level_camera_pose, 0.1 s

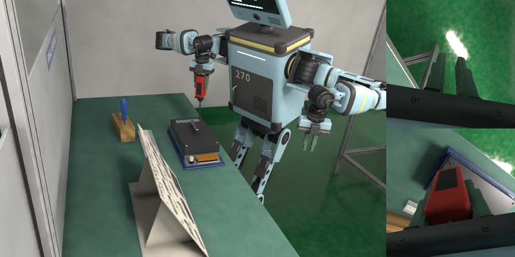R 71 553 1505, 3 100 1, 89 -2 -45, 42. L 479 621 1080, 0 100 -1, 98 0 -22, 16. Base. Camera 806, 3 46 89, 100 -6 0
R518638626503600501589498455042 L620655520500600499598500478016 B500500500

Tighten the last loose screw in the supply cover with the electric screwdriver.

R512634624502600501589498454032
